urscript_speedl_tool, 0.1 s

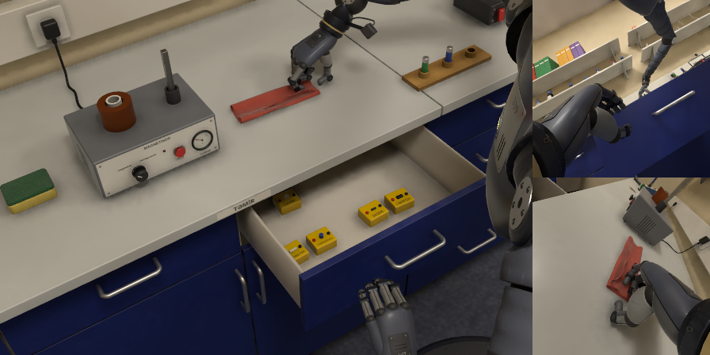R 40 917 1257, -6 100 -3, -88 -6 -47, 20, tips 17 22 106, 17 71 108, 6 43 74, -10 40 66, -21 39 60. L 143 979 708, -18 34 92, 6 94 -34, 32, tips 15 -23 124, 21 -70 125, 4 -70 125, -12 -70 122, -27 -72 109. Camera 1093, -5 69 72, 100 7 0

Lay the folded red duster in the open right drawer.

speedl(in_tool([-0.002, 0.001, 0.011, 0.00, 0.00, 0.00]), a=5) # right
rq_move(203) # right
set_thumb([0.000, 0.000, 0.000]) # right
set_index([0.000, 0.000, 0.000]) # right
set_middle([0.000, 0.000, 0.000]) # right
set_ring([0.000, 0.000, 0.000]) # right
set_little([0.000, 0.000, 0.000]) # right
speedl(in_tool([0.000, 0.000, 0.000, 0.00, 0.00, 0.00]), a=5) # left
rq_move(172) # left
set_thumb([0.000, 0.000, 0.000]) # left
set_index([0.000, 0.000, 0.000]) # left
set_middle([0.000, 0.000, 0.000]) # left
set_ring([0.000, 0.000, 0.000]) # left
set_little([0.000, 0.000, 0.000]) # left
